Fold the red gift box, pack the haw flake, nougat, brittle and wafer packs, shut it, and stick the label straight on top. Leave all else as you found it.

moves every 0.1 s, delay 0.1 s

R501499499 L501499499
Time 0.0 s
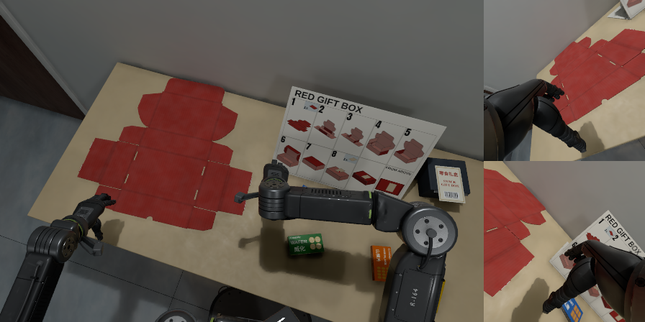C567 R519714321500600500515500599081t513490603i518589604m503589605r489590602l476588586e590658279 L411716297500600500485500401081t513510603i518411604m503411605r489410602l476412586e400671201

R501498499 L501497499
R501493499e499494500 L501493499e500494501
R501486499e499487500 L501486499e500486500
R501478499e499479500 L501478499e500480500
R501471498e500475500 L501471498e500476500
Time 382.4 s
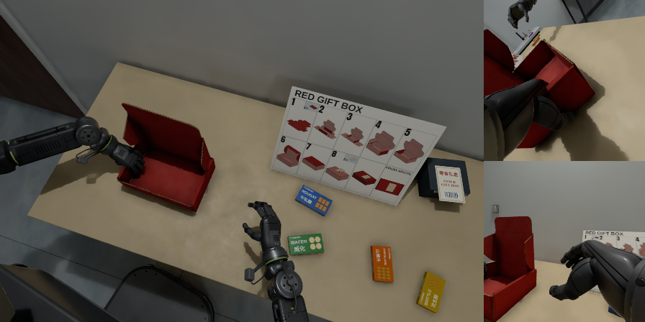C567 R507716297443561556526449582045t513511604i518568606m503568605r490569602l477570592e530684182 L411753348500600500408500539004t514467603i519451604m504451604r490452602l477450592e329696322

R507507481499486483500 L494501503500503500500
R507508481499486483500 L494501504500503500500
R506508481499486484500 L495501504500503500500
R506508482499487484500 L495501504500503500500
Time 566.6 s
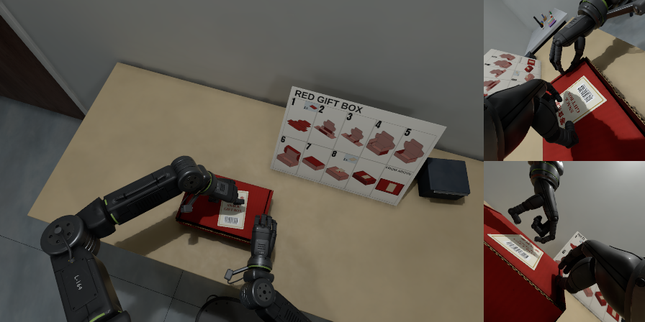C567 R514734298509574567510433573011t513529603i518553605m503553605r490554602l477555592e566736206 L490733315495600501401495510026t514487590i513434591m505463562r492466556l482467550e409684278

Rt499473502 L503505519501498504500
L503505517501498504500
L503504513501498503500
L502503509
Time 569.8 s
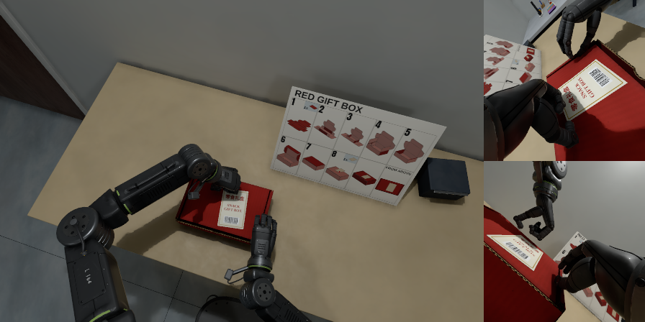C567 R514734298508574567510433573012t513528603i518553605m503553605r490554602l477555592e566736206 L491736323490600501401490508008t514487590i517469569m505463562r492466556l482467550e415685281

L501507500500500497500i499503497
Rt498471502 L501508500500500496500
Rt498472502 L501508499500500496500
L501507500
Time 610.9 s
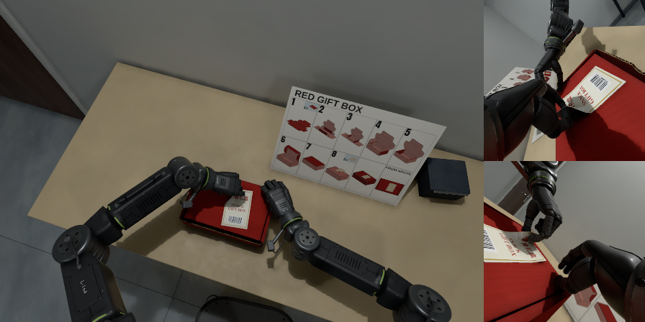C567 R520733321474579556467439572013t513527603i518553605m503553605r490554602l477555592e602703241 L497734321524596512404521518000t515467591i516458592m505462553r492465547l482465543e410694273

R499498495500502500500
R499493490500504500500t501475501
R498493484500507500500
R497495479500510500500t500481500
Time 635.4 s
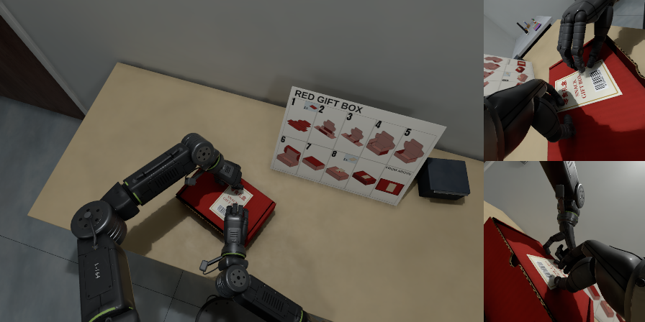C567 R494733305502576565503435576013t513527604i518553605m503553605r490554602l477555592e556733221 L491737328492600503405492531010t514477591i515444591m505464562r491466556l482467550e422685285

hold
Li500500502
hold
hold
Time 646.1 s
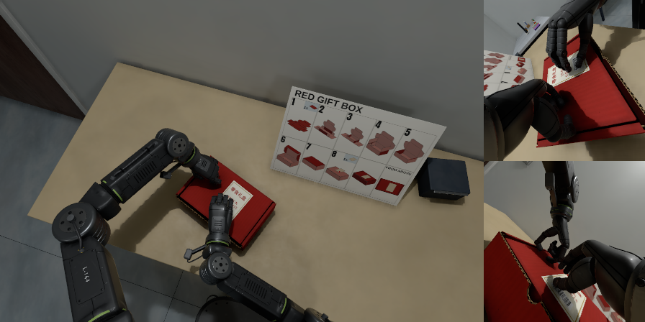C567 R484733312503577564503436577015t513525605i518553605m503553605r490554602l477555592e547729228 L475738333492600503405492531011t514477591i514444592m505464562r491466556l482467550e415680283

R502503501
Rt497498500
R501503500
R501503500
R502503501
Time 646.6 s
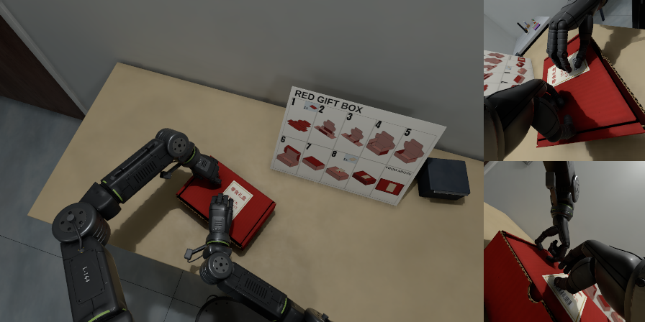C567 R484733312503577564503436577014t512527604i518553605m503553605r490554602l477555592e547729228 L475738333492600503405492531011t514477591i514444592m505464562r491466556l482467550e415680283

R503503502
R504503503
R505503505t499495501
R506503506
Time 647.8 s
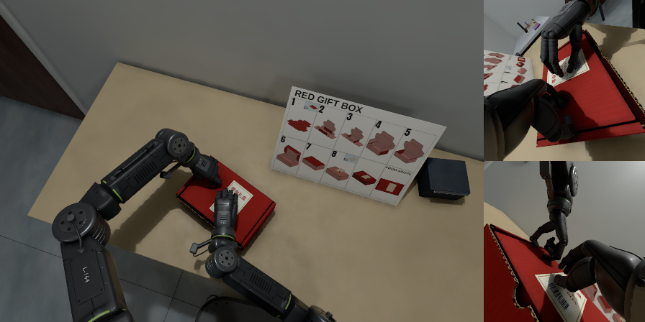C567 R488733317502577564503436577011t514529604i518553605m503553605r490554602l477555592e549729230 L475738333492600503405492531011t514477591i514443591m505464562r491466556l482467550e415680283

R508503507
R508504505t495487502 Li498490505
R509504503
R509504501t494487502
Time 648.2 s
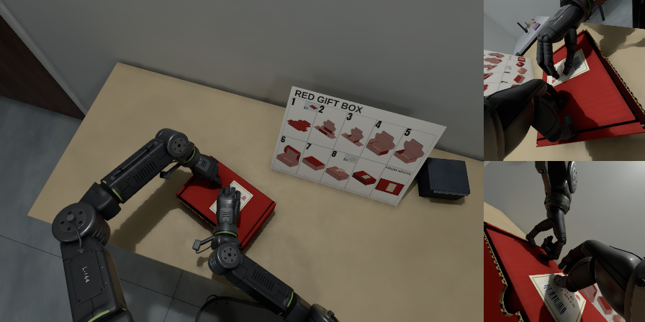C567 R489733318502577564503436577012t515529604i518553605m503553605r490554602l477555592e550728231 L475738333493600503405492531011t514477591i514443591m505464562r491466556l482467550e415680283

R510504499t494486501
R509504497t493485501
R509504496
R509503496t493484502 Li498491506
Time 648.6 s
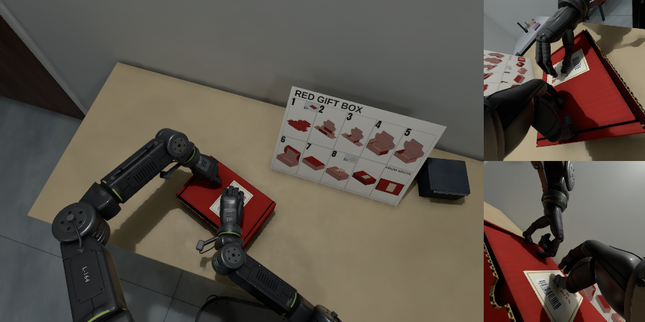C567 R492733318502577564503436576012t513529603i518553605m503553605r490554602l477555592e552729230 L475738333493600503405492531011t514477591i514443591m505464562r491466556l482467550e415680283

R509503495
R509503495t494483502
R508504496t494483502
R508504496
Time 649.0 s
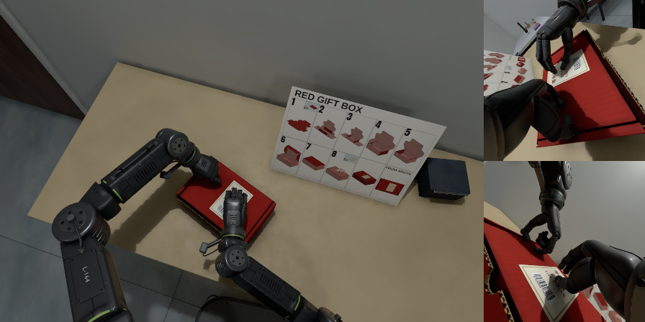C567 R494733316502576564503436576012t512528603i518553605m503553605r490554602l477555592e555730228 L475738333493600503405492531011t514477591i514444592m505464562r491466556l482467550e415680283

R508504496
R509503495t495482502
R509503495
R508504495t495481502 Li498490505
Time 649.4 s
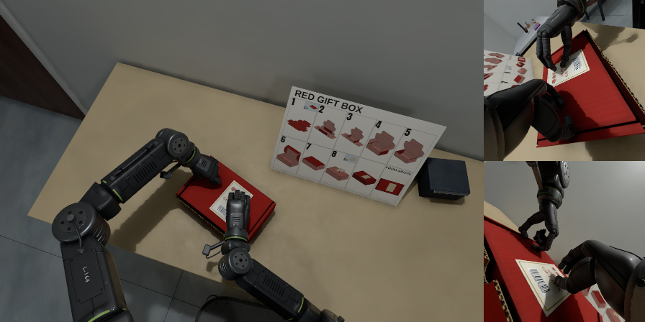C567 R496733315502576564503436576013t512528603i518553605m503553605r490554602l477555592e557730227 L475738333492600503405492531011t514477591i514444592m505464562r491466556l482467550e415680283

R508504496
R508504496
R509503496
R509503497t495481502
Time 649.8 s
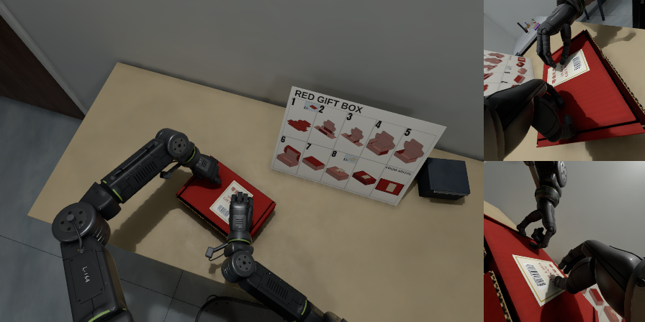C567 R498733313502576564503436576013t513528603i518553605m503553605r490554602l477555592e559731226 L475738333493600503405492531011t514477591i514444592m505464562r491466556l482467550e415680283

R509503499
R509504502
R509504504
R509504506t493482502
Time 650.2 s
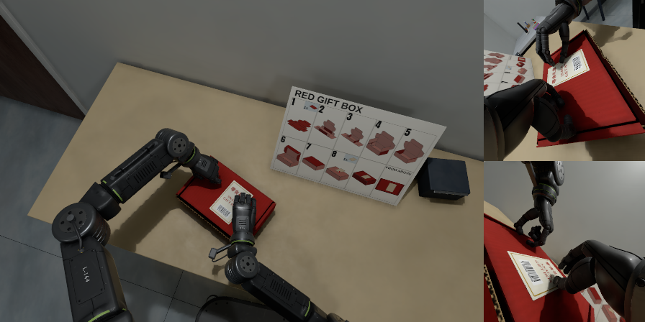C567 R500733313502576564503436576014t515526604i518553605m503553605r490554602l477555592e560731225 L475738333493600503405492531011t514477591i514444592m505464562r491466556l482467550e415680283

R508504507t492482502
R508504508t491483502
R508505508
R508505508t491485501
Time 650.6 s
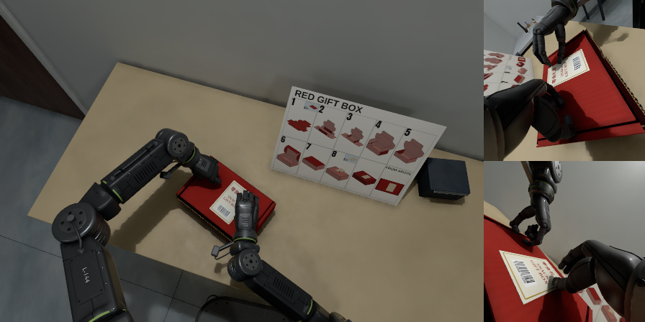C567 R502732315502577564503436577016t514524605i518553605m503553605r490554602l477555592e561730226 L475738333492600503405492531011t514477591i514444592m505464562r491466556l482467550e415680283

R508505508t491486501
R508505509t491486500 Li498491504
R509505509t491487500
R508504508
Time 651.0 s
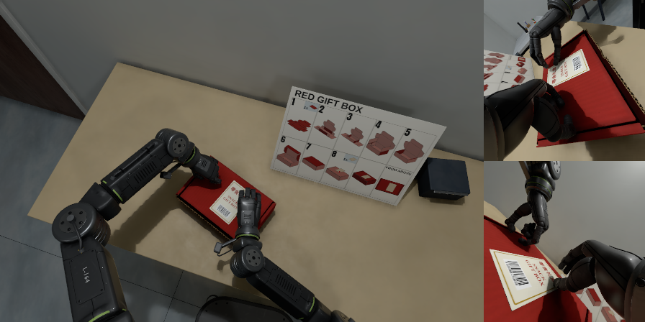C567 R504732317502577564503436577016t511524605i518553605m503553605r490554602l477555592e562730227 L475738333492600503405492531011t514477591i514444592m505464562r491466556l482467550e415680283

R508504508t493488500
R506504508t495488500
R504504509
R500504508t497489501
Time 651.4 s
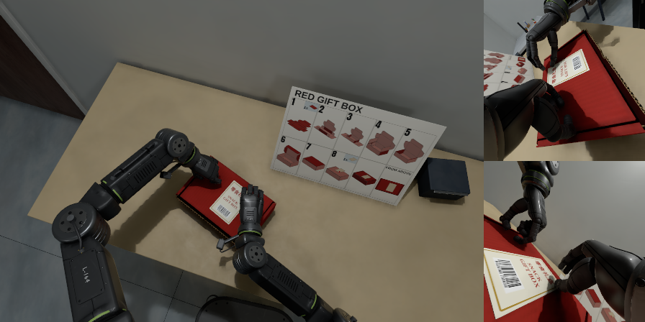C567 R505732319503577564503436577017t509523604i518553605m503553605r490554602l477555592e563729228 L475738333492600503405492531011t514477591i514444591m505464562r491466556l482467550e415680283

R498504508t498490501
R497504507t500492501
R496504507t502493501 L500508499
R495504507t504493502
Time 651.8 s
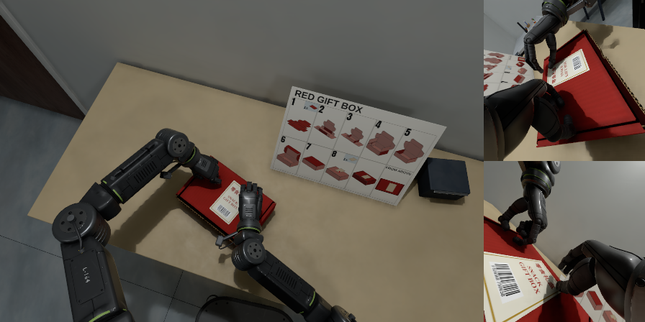C567 R504732321503577564503436577017t506523604i518553605m503553605r490554602l477555592e561729230 L475738333492600503405492531011t514477591i514444591m505464562r491466556l482467550e415680283

R494503507t506493502
R494503506t507494502 Li498491505
R495503505t508493501
R496503504t508494501
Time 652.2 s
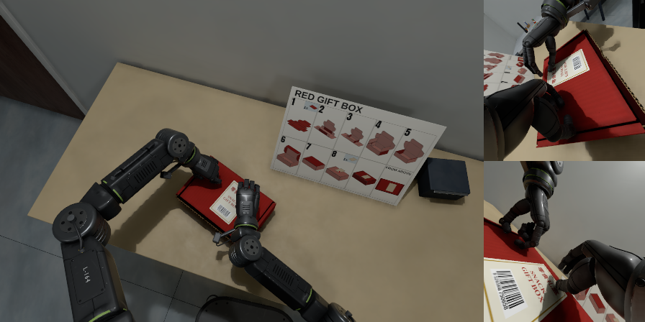C567 R502732323503577564503436577016t509524605i518553605m503553605r490554602l477555592e559728231 L475738333493600503405492531011t514477591i514444591m505464562r491466556l482467550e415680283

R496503503t507494501
R497503503t506494501
hold
Li498491506
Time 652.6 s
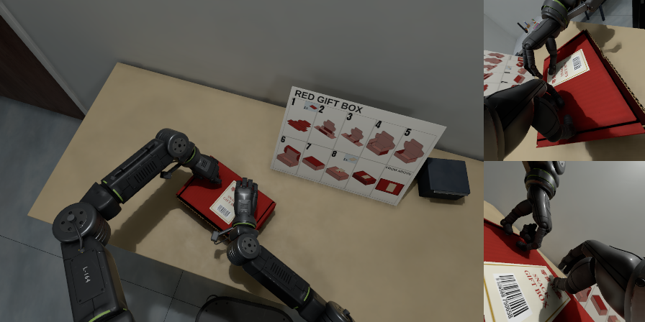C567 R501732324503577564503436577015t514525604i518553605m503553605r490554602l477555592e558728232 L475738333493600503405492531011t514477591i514444591m505464562r491466556l482467550e415680283

R500503500
hold
Rt501494502
hold
L499507499
Rt500494501
Li498490505
Rt499493501
R500501501 L499505499
R500498501 L500502499
R501494501t499493501 L500498499
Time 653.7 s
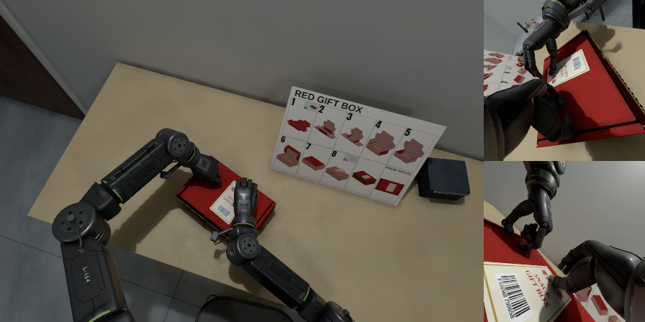C567 R501732324503577564503436577015t514526605i518553605m503553605r490554602l477555592e558728232 L475738333492600503405492531011t514477591i514444592m505464562r491466556l482467550e415680283

R501490500 L500492499
R501486499 L501487499
R501483498t499502500 L502484498i499494502
R501482498t500505499 L502482498i501504498
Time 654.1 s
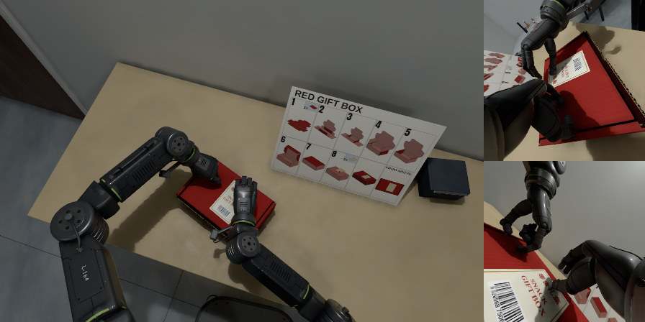C567 R501729324503577564503436577021t513520605i518553605m503553605r490554602l477555592e558727233 L475735333492600503405491531015t514477591i513436596m505464562r491466556l482467550e414678283

R501483498 L501482498i502508496e498489502
R500483499t500504499 L501482499i502508496e499486503
R500484499 L501482499e499486503
R500485499 L501483499e499487502
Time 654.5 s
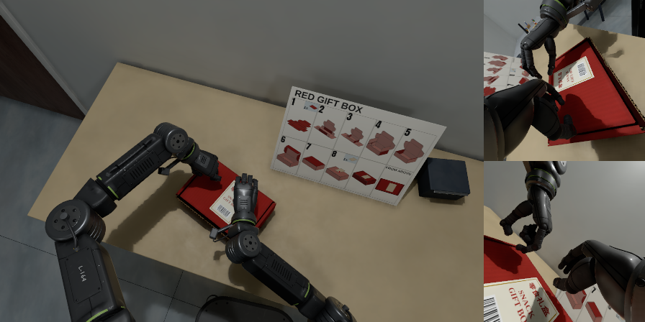C567 R501723324503577564503436577016t513525604i518553605m503553605r490554602l477555592e558727235 L475729333491600503405491531011t514477591i515443592m505464562r491466556l482467550e413674283

R500487499 L501485498e500489502
R500489499 L500488498e500490502
R500491499 L500491499e500491501
hold
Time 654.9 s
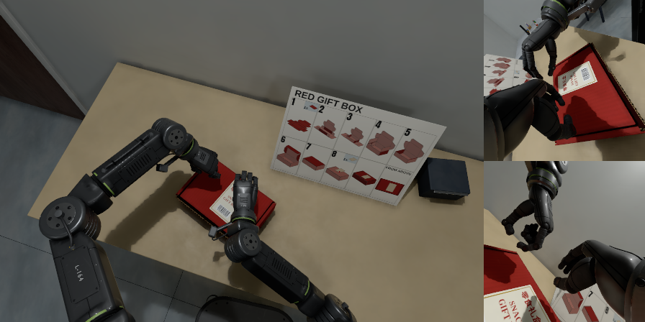C567 R501719324503577564503436577015t513525604i518553605m503553605r490554602l477555592e557726236 L475725333491600503405491531011t514477591i515444592m505464562r491466556l482467550e412670284

R501497499 L501497499
hold
hold
hold
hold
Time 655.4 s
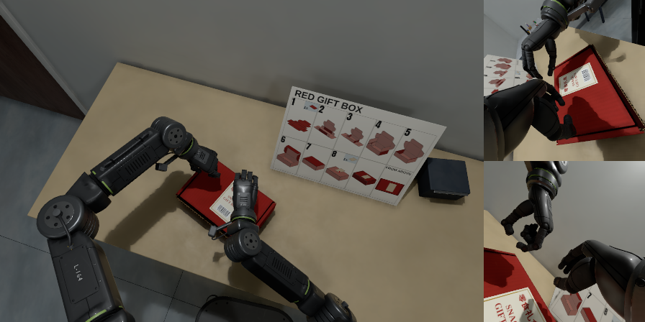C567 R501718324503577564503436577015t513526604i518553605m503553605r490554602l477555592e557725236 L475724333491600503405491531011t514477591i515444592m505464562r491466556l482467550e412669284

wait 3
R507497496501499500500t500496500i500504500m500504500r500504500l500504500 L496496497500498499500t499505500i499496500
R513494493502498500500t500490500i500509500m500510500r500509500l500509500 L491492495500496498500t499511500i499490499
R521491489504496500500t500485500i500514500m500513500r500512500l500513500 L483487492500493496500t498514502i498485502
R527488486506495500500t500483500i500517500m500514500r500515500l500515500 L479484490500491494500t499516507i499483508
R530487485507494501500t500482500i500518500m500516500r500514501l500517497 L475482489500489493500t499515512i499483513
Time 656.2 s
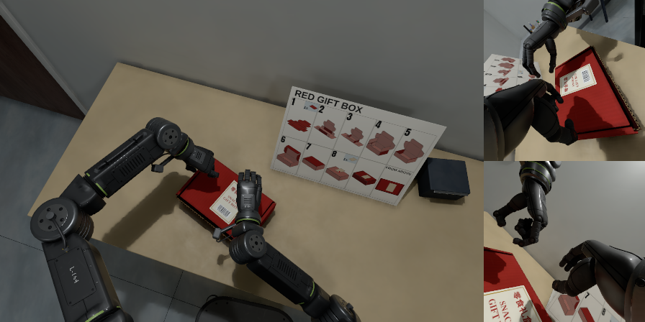C567 R505716322501575566500434575036t513515605i518564605m503563606r490564602l477566592e564726234 L471721332494600503404494526028t513488592i513432593m505464562r491466556l482467550e406668280

R531486485507494501500t500482500i500518500m500519500r500515500l500516495 L474481489500489492500t501518511i500486510
R532486485507494501500t500483498i500514499m500520499r500519500l500512495 L473482489499489492500t501514506i500491504
R532486485506494501500t500489498m500513499r500515499l499509496 L473481489499489492500t500508501i500494499
R532485485507494501500i500505499 L473482489499489492500t499504499
